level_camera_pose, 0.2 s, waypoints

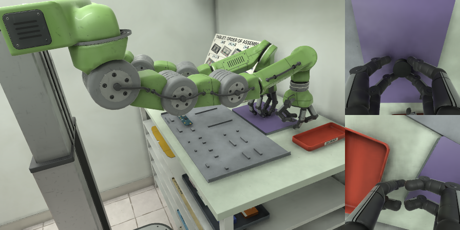R 399 516 826, 0 100 0, -69 0 72, 0, tips 0 0 147, 18 11 109, -18 11 108, -18 -11 108. L 326 513 958, 3 100 1, 94 -3 34, 30, tips 18 16 147, 18 -30 146, -18 -14 147, -18 11 148. Base. Camera 540, -6 45 89, 99 12 0
R600629456500600500431500572000t500500500i500500500m500500500r500500500 L582628490503600501594497534030t500500500i500500500m500500500r500500500 B500500500

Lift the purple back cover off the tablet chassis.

R600629457500600500430500572000t499499500i500499500 L581629490503600501594497534011t500489496i500515497m500519493r500481491
